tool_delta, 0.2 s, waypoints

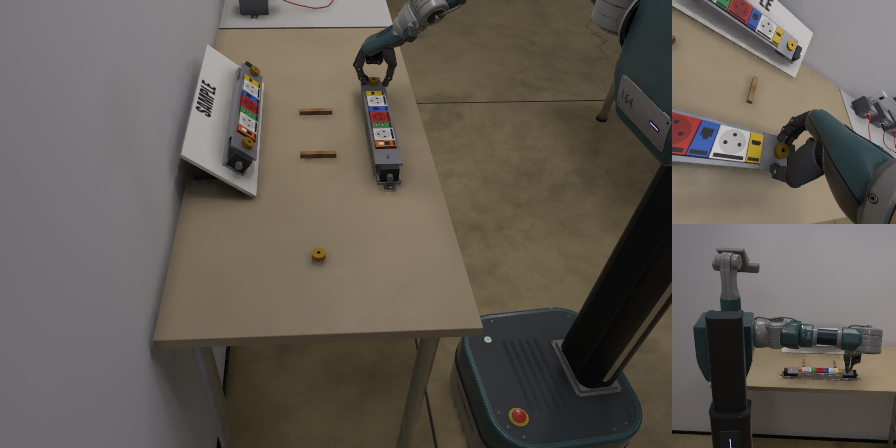R 109 687 1200, 1 100 1, -96 1 28, 35, tips 15 22 124, 24 72 126, 6 72 125, -10 40 65, -21 39 59. Base. Camera 744, 1 70 71, 100 -2 0

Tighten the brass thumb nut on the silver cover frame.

R498502501499502481499t501500500i500500500m500500500r500500500l500500500 B500500500
